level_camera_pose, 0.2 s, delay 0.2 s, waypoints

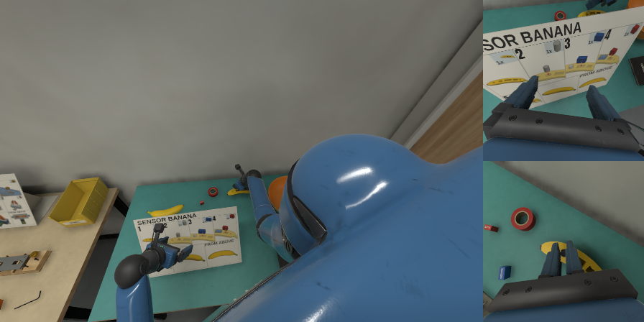R -32 881 636, -41 83 37, 66 0 75, 14. L -242 705 234, 16 82 55, 96 0 -29, 94. Base. Camera 949, 0 72 69, 100 0 0
R492720409459583537566500575014 L440676309516582555596500471094 B500500500

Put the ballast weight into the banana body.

R492722409459583537566500575000
